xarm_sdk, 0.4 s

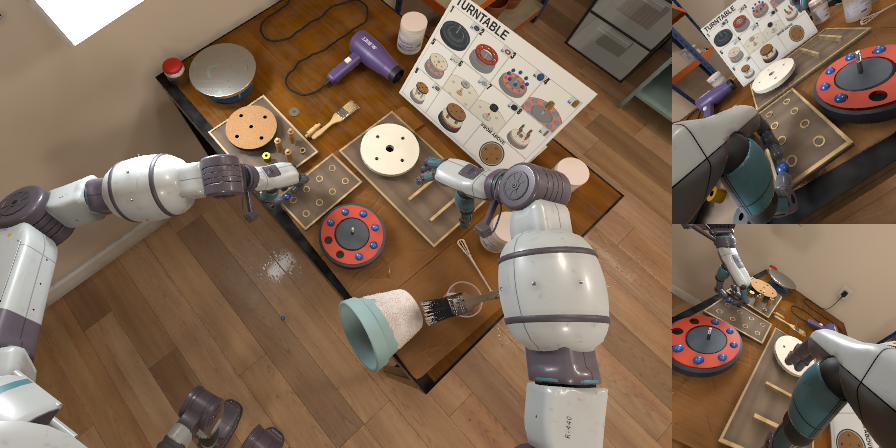R 899 -215 903, 1 0 -100, 38 92 0, 119, tips 21 -14 151, 30 130 153, 6 130 154. L 766 152 768, 0 0 -100, -92 38 0, 11, tips 24 -36 132, 26 -80 134, 9 -54 91. Base. Camera 481 -184 1695, 29 18 -94, 51 -86 -1
right.set_servo_cartesian([899.5, -214.8, 903.5, 180.0, 0.3, 157.7])
right.set_gripper_position(850)
right.move_thumb(21.1, -14.0, 151.3)
right.move_index(29.9, 130.0, 153.3)
right.move_middle(6.1, 130.4, 154.1)
left.set_servo_cartesian([766.3, 152.3, 768.1, -179.9, 0.0, -112.5])
left.set_gripper_position(79)
left.move_thumb(24.4, -36.0, 132.5)
left.move_index(26.0, -80.4, 134.2)
left.move_middle(8.5, -54.4, 90.9)
base.move(0.0, 0.0, 0.0)

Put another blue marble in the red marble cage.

right.move_thumb(21.9, -14.0, 151.5)
right.move_index(29.9, 130.2, 153.8)
right.move_middle(6.0, 130.2, 154.1)
left.set_servo_cartesian([766.2, 152.1, 766.1, -179.9, 0.0, -112.5])
left.set_gripper_position(63)
left.move_thumb(24.2, -39.4, 133.5)
left.move_index(25.9, -77.2, 135.4)
left.move_middle(8.5, -54.8, 92.8)
base.move(0.0, 0.1, 0.0)
